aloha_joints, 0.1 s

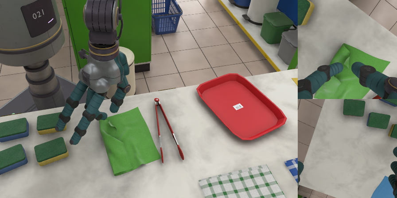R joints 43 26 3 97 -23 46 -96, 522 -664 276, 0 0 -100, 34 94 0, 202, tips 0 -119 232, 37 116 235, 0 116 235, -37 116 235. L joints -15 72 15 85 -47 41 -40, 652 -196 78, -2 -7 -100, 19 98 -7, 18, tips 0 24 232, 37 -164 206, 0 -22 234, -37 -163 208. Torso joints 235. Camera 1102 -658 797, -37 58 -72, 85 53 0
[-0.261, 1.253, 0.258, 1.482, -0.822, 0.720, -0.695, 0.09, 0.000, 0.024, 0.232, 0.037, -0.164, 0.206, 0.000, -0.022, 0.234, -0.037, -0.163, 0.208, 0.750, 0.452, 0.053, 1.696, -0.403, 0.798, -1.675, 1.00, 0.000, -0.119, 0.232, 0.037, 0.116, 0.235, 0.000, 0.116, 0.235, -0.037, 0.116, 0.235, 0.235]

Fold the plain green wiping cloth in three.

[-0.262, 1.265, 0.254, 1.469, -0.821, 0.709, -0.683, 0.11, 0.000, 0.027, 0.232, 0.037, -0.164, 0.207, 0.000, -0.024, 0.234, -0.037, -0.165, 0.207, 0.750, 0.453, 0.053, 1.695, -0.403, 0.799, -1.675, 1.00, 0.000, -0.119, 0.232, 0.037, 0.116, 0.235, 0.000, 0.116, 0.235, -0.037, 0.116, 0.235, 0.235]
